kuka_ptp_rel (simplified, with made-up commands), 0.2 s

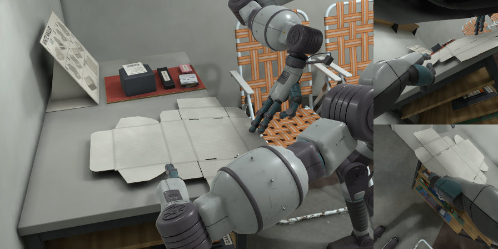R joints 80 42 -92 139 33 -90 83, 405 -34 814, -25 -6 -97, 94 22 -26, 54, tips 68 109 81, 38 177 119, 6 190 125. L joints 80 19 -7 23 80 -97 -104, 858 281 800, 2 -47 -88, -4 88 -47, 0, tips 36 -102 108, 37 -170 128, 8 -36 99. Torso joints 469. Base. Camera 956 1006 1470, -17 -85 -50, -97 23 -6

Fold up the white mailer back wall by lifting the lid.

R: PTP_REL {A1 -1.17, A2 0.12, A3 -0.60, A4 -1.20, A5 -1.62, A6 1.25, A7 -0.41}
R: GRIP(53.9)
R: SET_thumb({thumb_x -1.8, thumb_y -0.8, thumb_z 0.3})
L: PTP_REL {A1 -0.21, A2 -0.19, A3 0.06, A4 0.18, A5 -0.09, A6 0.20, A7 0.03}
L: GRIP(0.2)
L: SET_index({index_x 1.0, index_y -5.3, index_z -6.3})
L: SET_middle({middle_x 0.0, middle_y -1.4, middle_z -3.3})
